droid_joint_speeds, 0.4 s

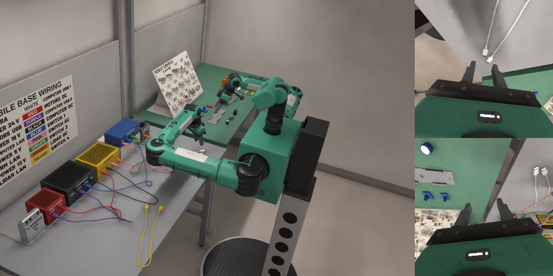R joints 117 93 -102 124 92 -79 12, 469 -450 175, 38 14 -91, -34 94 0, 60. L joints 89 3 -86 95 97 -79 -30, 453 -171 104, -15 -25 -96, 86 -51 0, 38. Torso joints 547. Base. Camera -148 1388 1178, 28 -80 -53, -92 -39 9

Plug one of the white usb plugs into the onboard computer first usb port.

[0.00, 0.00, 0.00, 0.00, 0.00, 0.00, 0.00, 0.45, -0.14, -0.03, -0.10, -0.04, -0.14, 0.09, -0.03, 0.65, 0.000, 0.000, 0.000, 0.000]
